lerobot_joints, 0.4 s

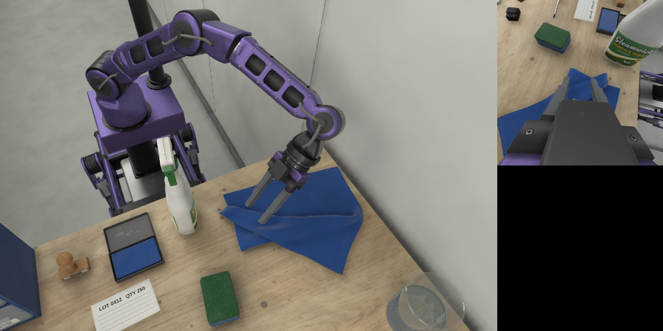R joints -46 51 -28 58 -18 87 109, 583 190 89, 11 -66 -75, -99 -16 0, 40. Torso joints 45. Camera 915 10 751, -54 26 -80, 43 90 0
{"j1.pos": -46.4, "j2.pos": 51.3, "j3.pos": -28.1, "j4.pos": 57.8, "j5.pos": -18.2, "j6.pos": 87.4, "j7.pos": 109.0, "grip.pos": 50, "t1.pos": 45.3}

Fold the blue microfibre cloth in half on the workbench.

{"j1.pos": -47.1, "j2.pos": 50.9, "j3.pos": -26.1, "j4.pos": 57.6, "j5.pos": -22.6, "j6.pos": 77.7, "j7.pos": 98.6, "grip.pos": 50, "t1.pos": 45.3}
